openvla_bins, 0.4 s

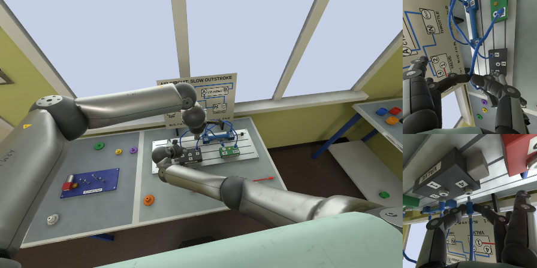R -112 78 889, 22 -4 97, -94 -27 20, 7, tips 0 -13 143, 23 89 140, 0 11 145, -23 81 144. L -11 -33 742, 6 11 99, -10 99 -10, 1, tips 0 11 129, 23 -82 143, 0 -7 131, -23 -82 143. Base. Camera 845, 0 -62 -79

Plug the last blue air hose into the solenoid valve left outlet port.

128 130 128 128 128 128 0 128 128 128 128 128 128 128 128 128 128 128 128 128 129 129 128 128 128 1 128 128 128 128 128 128 128 128 128 128 128 128 128 128 128
